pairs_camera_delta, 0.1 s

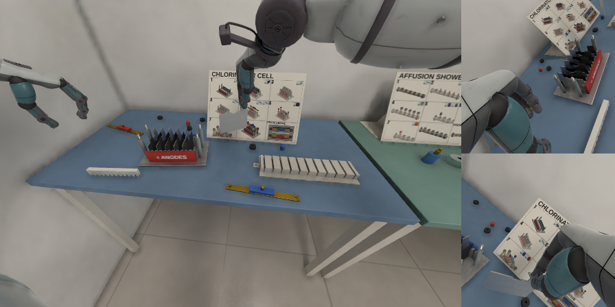R 42 -161 481, -4 69 72, -15 -72 68, 0, tips 22 53 152, 25 68 154, 9 56 79. L -506 -112 475, 0 76 65, -60 52 -61, 50, tips 22 -23 153, 30 -93 154, 6 -93 154. Camera 429, 0 -76 -65

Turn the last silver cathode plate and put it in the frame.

R: position x=-26 y=-6 z=+7 rotation rx=+0.5 ry=-7.5 rz=-5.8 thumb thumb_x=+6 thumb_y=+28 thumb_z=-13 index index_x=+5 index_y=-31 index_z=-16 middle middle_x=+0 middle_y=+0 middle_z=+0 | L: position x=+0 y=+0 z=+0 grip=+1 thumb thumb_x=+0 thumb_y=+0 thumb_z=+0 index index_x=+0 index_y=+1 index_z=+0 middle middle_x=+0 middle_y=+0 middle_z=+0
